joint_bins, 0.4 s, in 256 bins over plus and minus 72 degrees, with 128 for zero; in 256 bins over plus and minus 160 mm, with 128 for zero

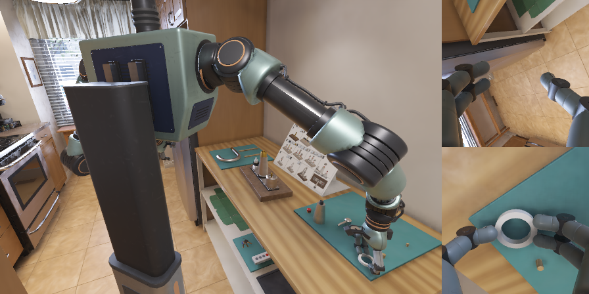R joints -33 58 71 70 -49 -36, 208 -619 879, 0 0 -100, 96 27 0, 37, tips 0 -28 129, 12 26 130, -12 27 130. L joints -22 19 120 1 -55 21, 458 326 1036, 69 13 -72, -71 -8 -70, 60, tips 0 39 145, 12 -38 147, -12 -38 146. Torso joints 940. Base. Camera -434 -426 1498, 84 40 -37, 42 -91 -5

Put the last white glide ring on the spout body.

122 134 132 135 132 130 44 128 128 128 128 128 128 128 128 128 128 128 128 128 128 128 122 128 128 128 128 128 128 128 128 128 128 128 128 128
